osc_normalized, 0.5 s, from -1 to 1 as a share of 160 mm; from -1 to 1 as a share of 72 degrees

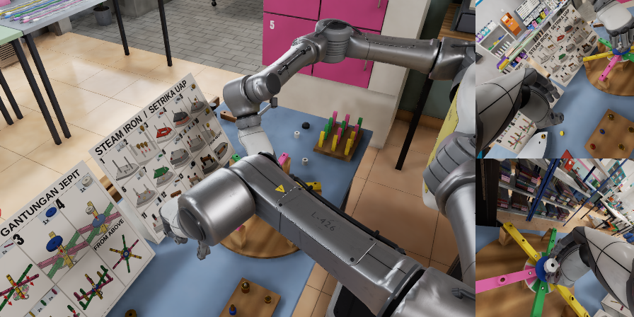R 497 210 121, 0 0 -100, -76 65 0, 25, tips 14 24 135, 26 66 136, 7 65 136, -11 43 71. L 483 533 244, 0 0 -100, -92 40 0, 32, tips 15 -27 134, 25 -75 135, 7 -75 135, -11 -44 71. Base. Camera 205 849 804, 38 -65 -66, -87 -48 -2

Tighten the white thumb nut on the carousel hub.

[0.011, -0.007, 0.000, -0.001, -0.002, -0.342, 0.84, 0.005, 0.072, -0.019, -0.008, -0.045, -0.013, -0.005, -0.017, -0.013, 0.000, 0.000, -0.033, 0.000, 0.000, 0.000, 0.000, 0.000, 0.000, 0.38, 0.000, 0.000, 0.000, 0.000, 0.000, 0.000, 0.000, 0.000, 0.000, 0.000, 0.000, 0.000, 0.000, 0.000, 0.000]
